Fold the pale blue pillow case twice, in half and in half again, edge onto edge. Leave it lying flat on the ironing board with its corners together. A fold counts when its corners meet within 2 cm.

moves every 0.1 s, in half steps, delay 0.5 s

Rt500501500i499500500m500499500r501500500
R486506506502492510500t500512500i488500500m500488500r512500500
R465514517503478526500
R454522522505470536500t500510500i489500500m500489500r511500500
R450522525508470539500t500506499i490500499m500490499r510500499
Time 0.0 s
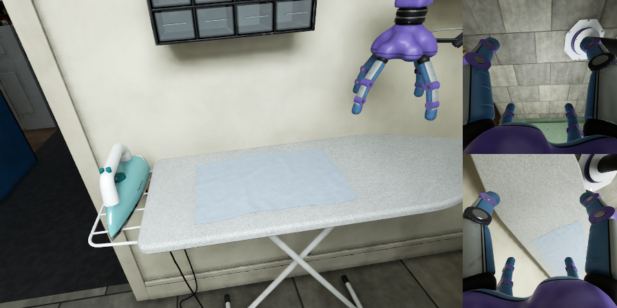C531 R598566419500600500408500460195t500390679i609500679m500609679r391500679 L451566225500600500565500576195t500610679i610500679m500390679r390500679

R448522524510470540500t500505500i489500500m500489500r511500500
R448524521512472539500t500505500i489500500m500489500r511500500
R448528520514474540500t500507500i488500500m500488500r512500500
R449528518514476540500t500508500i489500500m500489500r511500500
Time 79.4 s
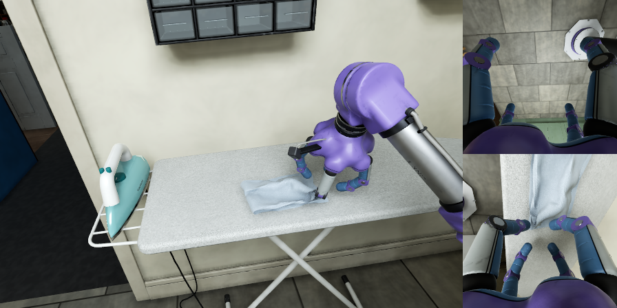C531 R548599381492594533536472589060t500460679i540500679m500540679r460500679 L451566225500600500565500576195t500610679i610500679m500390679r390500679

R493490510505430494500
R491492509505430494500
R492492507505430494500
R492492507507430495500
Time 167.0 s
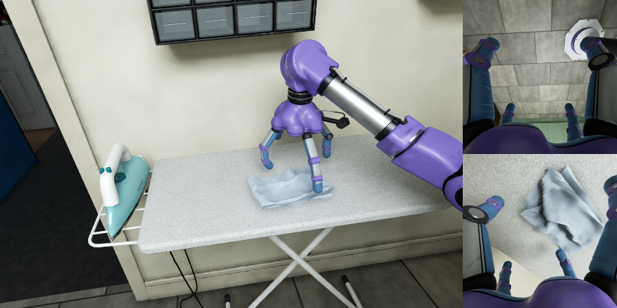C531 R536602409498600508403500477145t500413683i638500662m500577679r379500673 L451566225500600500565500576195t500610679i610500679m500390679r390500679

hold
R502516501497500501500t500502499
R504532502496498500500
R504538502496498500500
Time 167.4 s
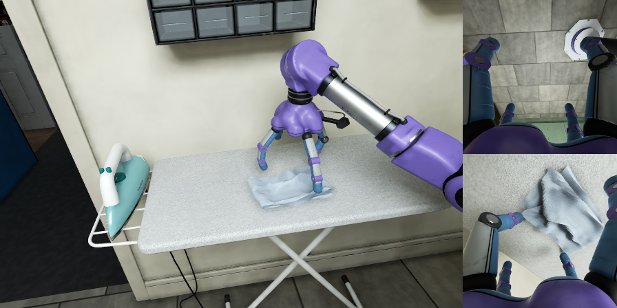C531 R536602409498600508403500477122t500446682i638500662m500587679r379500673 L451566225500600500565500576195t500610679i610500679m500390679r390500679

R500532500496500500500
R500524500
R499516502
R500510500
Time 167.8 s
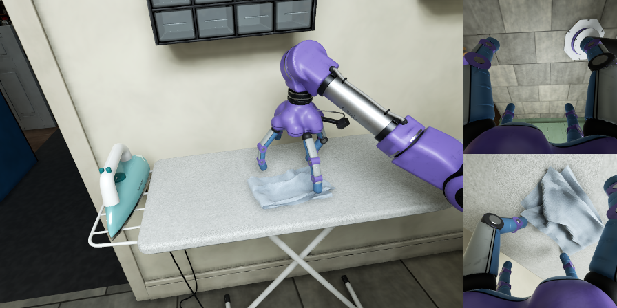C531 R536605409498600507403500477115t500453679i638500662m500587679r379500673 L451566225500600500565500576195t500610679i610500679m500390679r390500679

R500506500
hold
hold
hold
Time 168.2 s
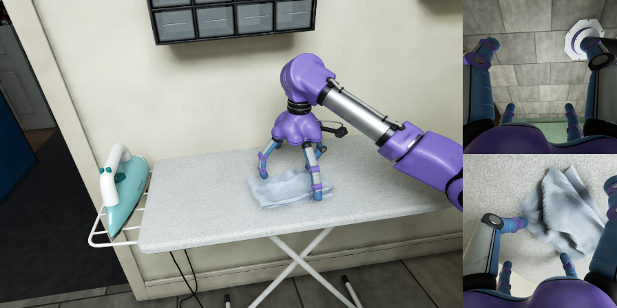C531 R536610409498600504403499477114t500453679i638500662m500587679r379500673 L451566225500600500565500576195t500610679i610500679m500390679r390500679

R501506498499500502500
hold
hold
hold
hold
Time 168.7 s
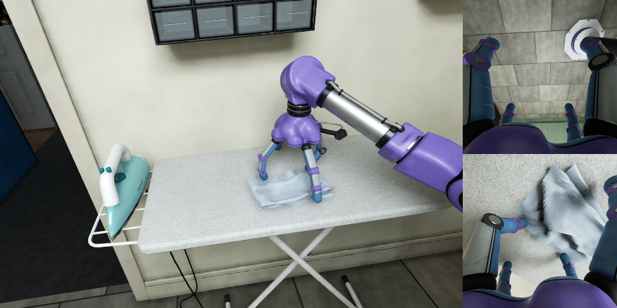C531 R536611409498600504403499477114t500453679i638500662m500587679r379500673 L451566225500600500565500576195t500610679i610500679m500390679r390500679

Rm500506501
hold
Rm500506501
Rm500507500
Rm500507500
Rm500507500
Rm500507500
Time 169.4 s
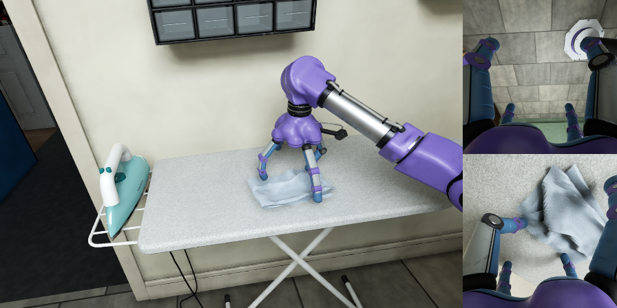C531 R536611409498600504403499477118t500454679i638500662m500591680r379500673 L451566225500600500565500576195t500610679i610500679m500390679r390500679

Rm500507499
Rm500508499
hold
hold
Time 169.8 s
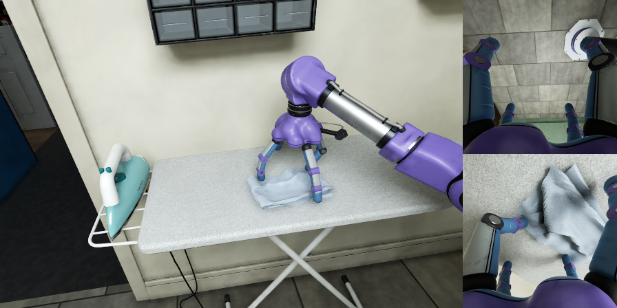C531 R536611409498600504403499477125t500454679i638500662m500598680r379500673 L451566225500600500565500576195t500610679i610500679m500390679r390500679

hold
R500502500
R500494500
R500484500
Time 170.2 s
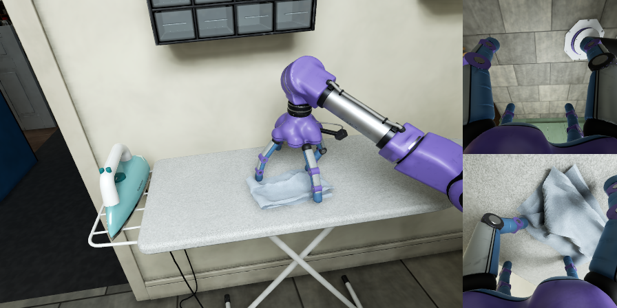C531 R536611409498600504403499477133t500454679i638500662m500606679r379500673 L451566225500600500565500576195t500610679i610500679m500390679r390500679

R500474500
R500466500
R500462500499500502500
R510474498499508502500
R516492494499512502500
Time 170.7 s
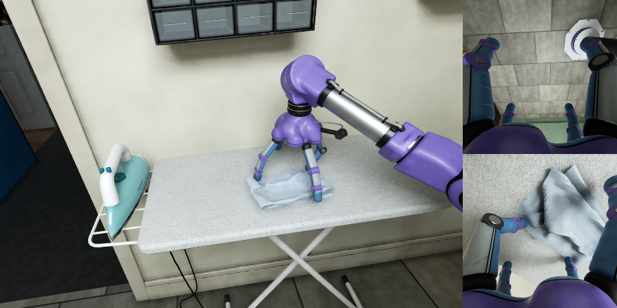C531 R536610409498600504403499477135t500453679i638500662m500608679r379500673 L451566225500600500565500576195t500610679i610500679m500390679r390500679

hold
hold
R512496497500512500500
R525492494500524500500
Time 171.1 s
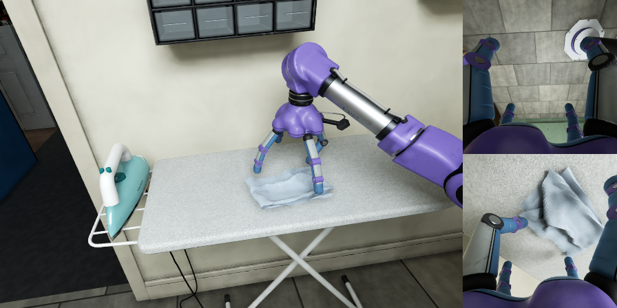C531 R536604409497600504403498477135t500453679i638500662m500608679r379500673 L451566225500600500565500576195t500610679i610500679m500390679r390500679

R530494492499526502500
R526498492498522504500
R524500492498522504500
R523500493498520504500
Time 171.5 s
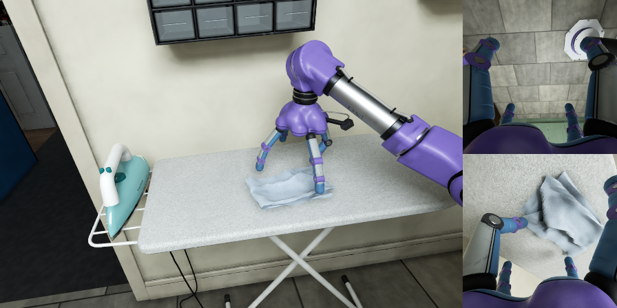C531 R538603408496600504402497483135t500453679i638500662m500608679r379500673 L451566225500600500565500576195t500610679i610500679m500390679r390500679

R515500496499512502500
hold
hold
hold
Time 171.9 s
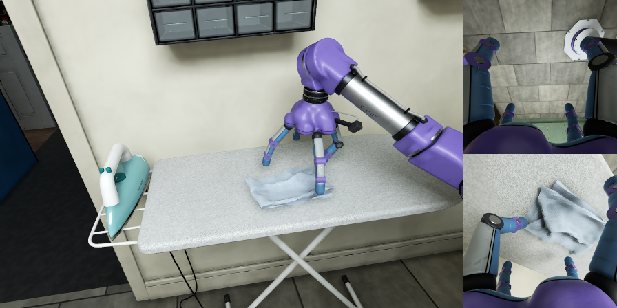C531 R545602406495600505400495503135t500453679i638500662m500608679r379500673 L451566225500600500565500576195t500610679i610500679m500390679r390500679

Rt500516500m500517492r513500505
Rr519500507
Rt500514499m500516492r519500507
Rm500509495r519500506
Rt500502500m500505497r520500505
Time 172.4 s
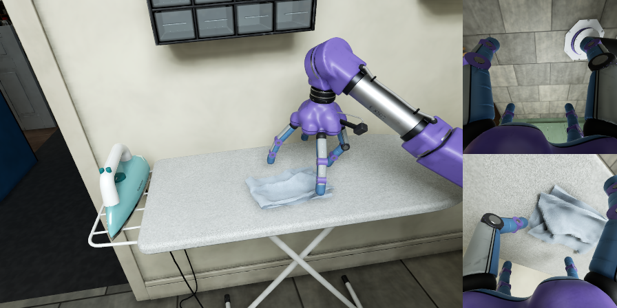C531 R547602406495600505401494509135t500453679i638500662m500608679r379500673 L451566225500600500565500576195t500610679i610500679m500390679r390500679

Rr520500504
Rr520500503
Rr520500502
Rr520500501
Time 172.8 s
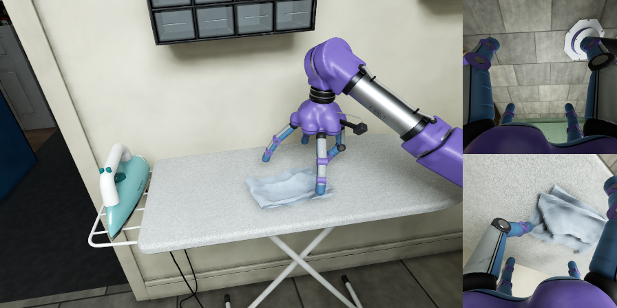C531 R547602406495600504401494509136t500469679i638500662m500624672r396500680 L451566225500600500565500576195t500610679i610500679m500390679r390500679

Rr520500500
Rt500502499r520500499
Rr519500498
Rt500501499r518500498
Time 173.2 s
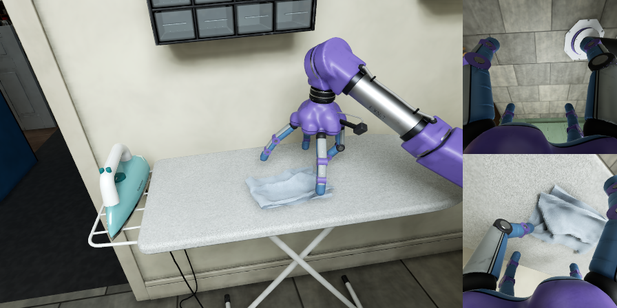C531 R547602406495600504401494509138t500470679i638500662m500628669r420500685 L451566225500600500565500576195t500610679i610500679m500390679r390500679

R500504500r516500498
R497510501t500499501r515500498
R497516501498500499500t500499501r515500497
R499518502495502497500r515500497
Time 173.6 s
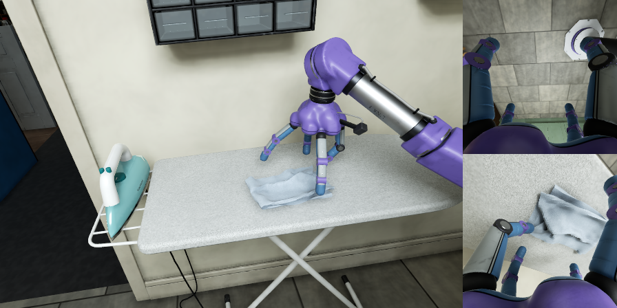C531 R547602406495600504401494509137t500471679i638500662m500628669r443500685 L451566225500600500565500576195t500610679i610500679m500390679r390500679

R499520502491500496500r510500497
R500524500490500497500r506500498
R500524500493500497500
R502520501
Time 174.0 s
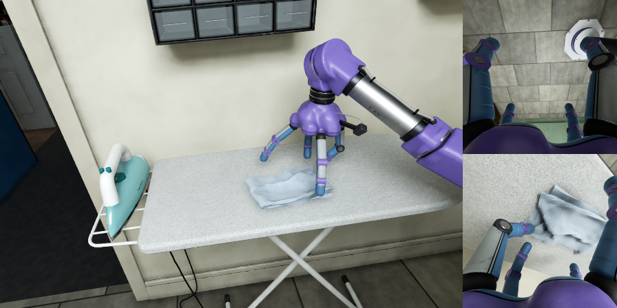C531 R546603406495600504401494509137t500471678i638500662m500628669r461500683 L451566225500600500565500576195t500610679i610500679m500390679r390500679

R500514500
R500512500
R500510500
hold
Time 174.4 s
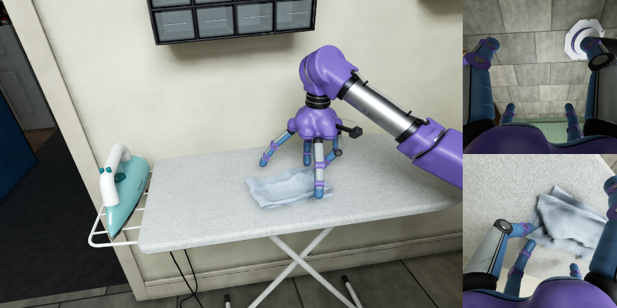C531 R546607406497600499400497509138t500470679i638500662m500628669r474500679 L451566225500600500565500576195t500610679i610500679m500390679r390500679

R501504498
hold
hold
R500504500
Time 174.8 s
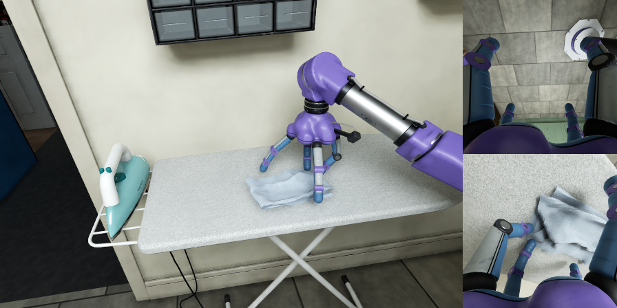C531 R546611406498600497400498509138t500470679i638500662m500628669r475500679 L451566225500600500565500576195t500610679i610500679m500390679r390500679

hold
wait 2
R501504498501500503500
R501504498503500504500
hold
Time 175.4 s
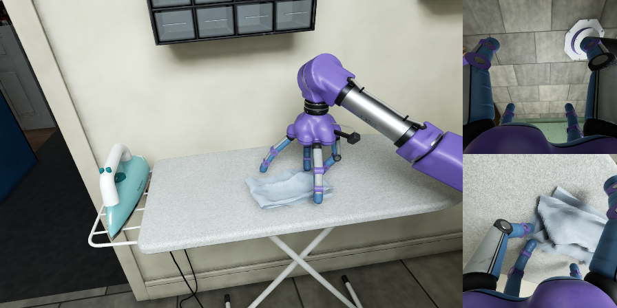C531 R546611406498600498400498509138t500470679i638500662m500628669r476500678 L451566225500600500565500576195t500610679i610500679m500390679r390500679

hold
R500504500499500502500
hold
hold
Rt500510501
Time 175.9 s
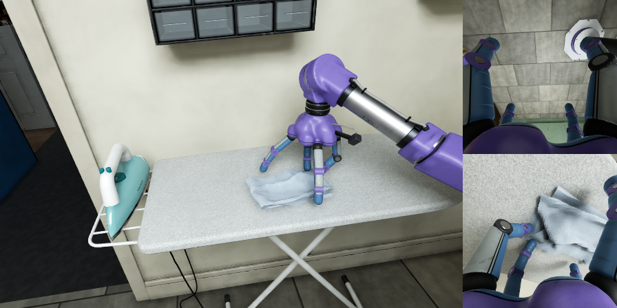C531 R546611406496600500400496509137t500471679i638500662m500628669r476500679 L451566225500600500565500576195t500610679i610500679m500390679r390500679

Rt500511501
Rt500513500
hold
hold
hold
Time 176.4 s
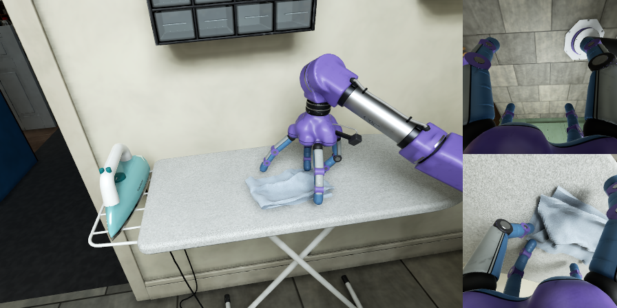C531 R546611406496600499401496509137t500471679i638500662m500628669r476500678 L451566225500600500565500576195t500610679i610500679m500390679r390500679

hold
hold
hold
R499500497
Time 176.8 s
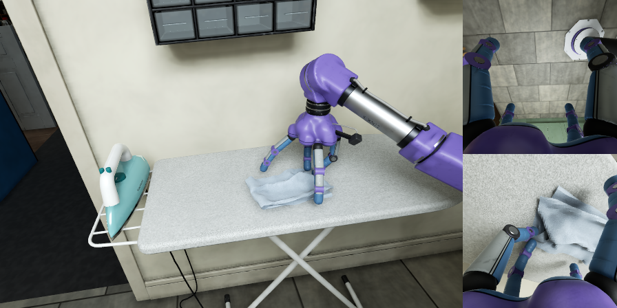C531 R546611406496600499400496509124t500484680i638500662m500628669r476500679 L451566225500600500565500576195t500610679i610500679m500390679r390500679

R499494497
R500482500
R500472500
R499464502
R500464500500498500500
R504474497502488501500
R507490495504478502500
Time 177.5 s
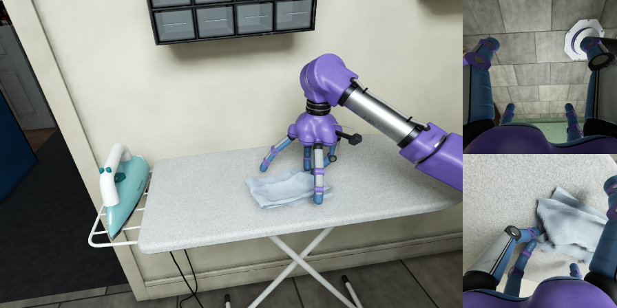C531 R546611406496600499401496509123t500485679i638500662m500628669r476500679 L451566225500600500565500576195t500610679i610500679m500390679r390500679

R506500496502482501500
hold
hold
R505498498502488501500
